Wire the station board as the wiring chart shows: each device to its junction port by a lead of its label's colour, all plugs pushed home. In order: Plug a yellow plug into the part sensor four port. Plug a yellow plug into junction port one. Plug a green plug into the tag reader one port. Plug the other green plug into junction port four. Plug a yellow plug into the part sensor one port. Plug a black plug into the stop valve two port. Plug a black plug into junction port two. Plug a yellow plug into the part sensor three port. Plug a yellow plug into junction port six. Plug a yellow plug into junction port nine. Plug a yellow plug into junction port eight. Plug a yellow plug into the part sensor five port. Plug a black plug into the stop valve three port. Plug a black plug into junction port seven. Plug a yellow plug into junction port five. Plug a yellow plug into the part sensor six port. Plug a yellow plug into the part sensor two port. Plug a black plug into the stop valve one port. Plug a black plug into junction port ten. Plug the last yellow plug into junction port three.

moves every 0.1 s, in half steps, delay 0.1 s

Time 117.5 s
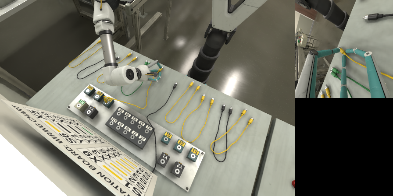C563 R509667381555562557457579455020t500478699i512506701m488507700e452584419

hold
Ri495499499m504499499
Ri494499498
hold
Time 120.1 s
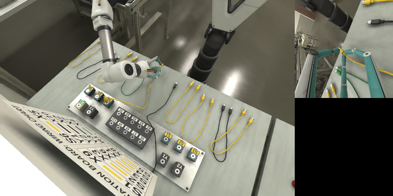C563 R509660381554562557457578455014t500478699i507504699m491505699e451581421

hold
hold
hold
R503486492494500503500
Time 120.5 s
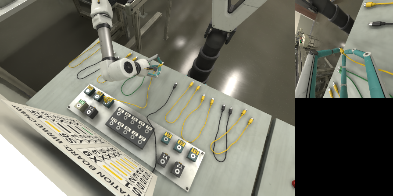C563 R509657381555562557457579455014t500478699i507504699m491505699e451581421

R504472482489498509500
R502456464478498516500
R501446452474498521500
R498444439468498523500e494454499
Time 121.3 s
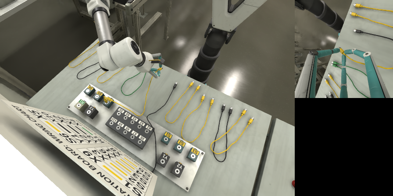C563 R507646365539584538445554436014t500478699i507504699m491505699e450571420

R498464425465496525500
R498468425465498525500
R498472425465498525500
R498474425465498525500
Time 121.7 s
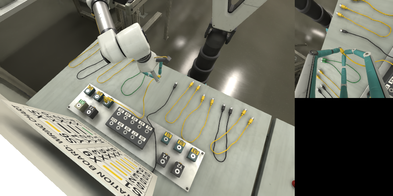C563 R505641351526594521440532427014t500478699i507504699m491505699e450566417

R498476425465498525500e504474480
R498480425467498525500
R498484425467498525500
R498488425467498525500
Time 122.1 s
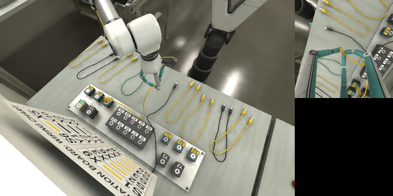C563 R503638336512599502438509422014t500478699i507504699m491505699e451562412

R497492427465496525500
R498496425465496525500
R496500425465498525500
R496504423465498525500
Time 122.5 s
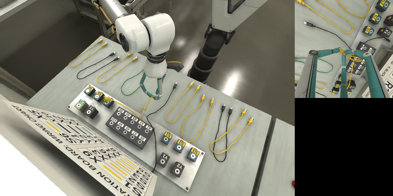C563 R501637322497598483440484421014t500478699i507504699m491505699e452560408

R494508423465498525500
R494512425465496525500
R492516425467498525500e511506471
R492522425470498523500e511510469
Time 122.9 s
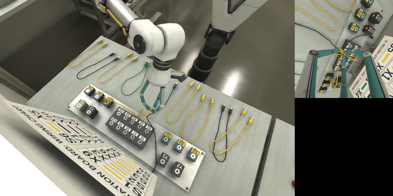C563 R498639308484592464445461426014t500478699i507504699m491505699e454560402

R490530425474498519500e514514465
R490536437483498512500
R489532451
R493518471
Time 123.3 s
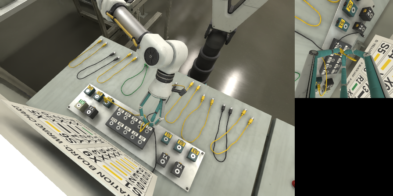C563 R496644295476584452450446432014t500478699i507504699m491505699e456563396

hold
hold
hold
R502502502496498504500
R502504504491496509500
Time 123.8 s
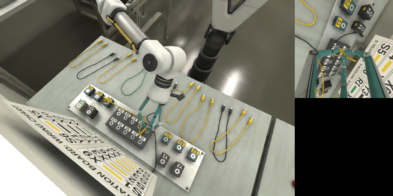C563 R495646292476584451451446432014t500478699i507504699m491505699e457564394

R500508504489494511500
R502508504487494513500
R500510504489494511500
R499508506489494511500
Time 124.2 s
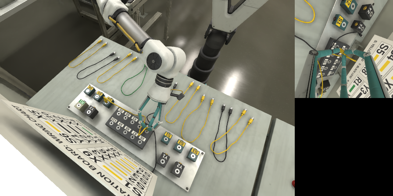C563 R494647292473579446455440434014t500478699i507504699m491505699e457565395

R499504506
R502500504495498506500
hold
hold
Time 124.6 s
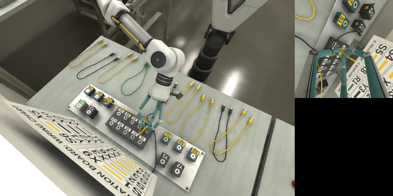C563 R494648292471575441460434436014t500478699i507504699m491505699e456566396

hold
hold
hold
R504498500498500502500
R504500500496500502500
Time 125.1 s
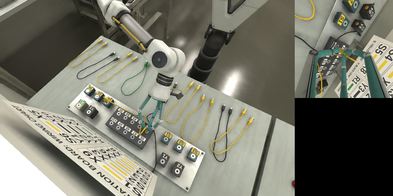C563 R494648292470575441461434436014t500478699i507504699m491505699e456566396

R504502500
hold
R502500500
R502500500
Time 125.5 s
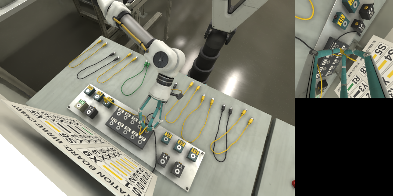C563 R494648292470574439461433437014t500478699i507504699m491505699e456567396

R502502500
R502502502
R502502502
hold
R502500500
